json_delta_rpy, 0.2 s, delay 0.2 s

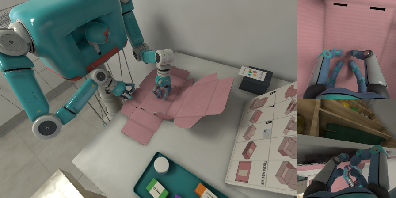R 285 -21 22, 45 40 -80, 22 82 53, 7, tips 0 -1 124, 19 0 91, 0 19 91, -19 0 91. L 427 69 24, 6 -25 -97, -52 -83 18, 29, tips 0 21 123, 21 0 123, 0 -21 123, -18 0 122. Base. Camera 720 -349 605, -45 47 -76, 80 59 -11

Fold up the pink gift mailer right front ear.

{"right": {"grip": 0.04, "thumb": {"thumb_x": 0.0, "thumb_y": 1.1, "thumb_z": -0.1}}, "left": {"position": {"x": 0.1, "y": 0.8, "z": -4.2}, "grip": 0.24, "ring": {"ring_x": -2.0, "ring_y": 0.0, "ring_z": 1.3}}}
